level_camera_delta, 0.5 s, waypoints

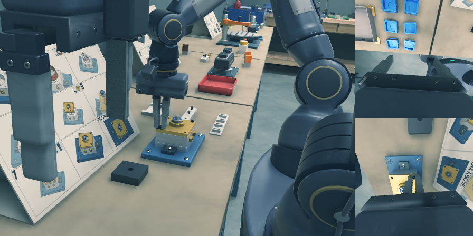R -18 325 794, 1 100 2, -98 1 21, 7. L -65 119 267, 0 100 0, 28 0 96, 110. Base. Camera 402, 2 36 93, 100 -7 0

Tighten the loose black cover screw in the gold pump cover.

R500499500501626500493 L500500501500500500500 B500500500
